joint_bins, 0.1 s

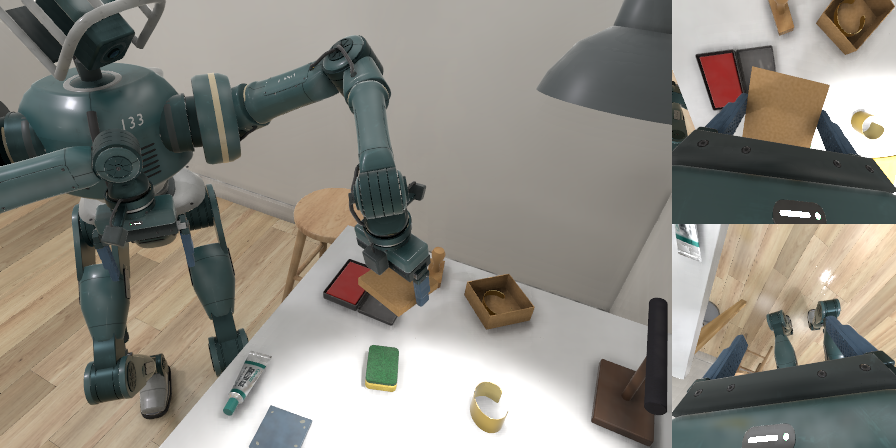R joints 101 5 -82 98 -78 97 -85, 346 64 130, 0 0 -100, 0 -100 0, 110. L joints -45 132 32 80 -70 86 -50, 481 450 116, -11 25 -96, 91 42 0, 92. Torso joints 221. Camera 992 193 679, -75 22 -62, 28 96 0

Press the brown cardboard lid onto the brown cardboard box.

128 128 128 128 128 128 128 255 125 124 133 123 122 129 114 200 129
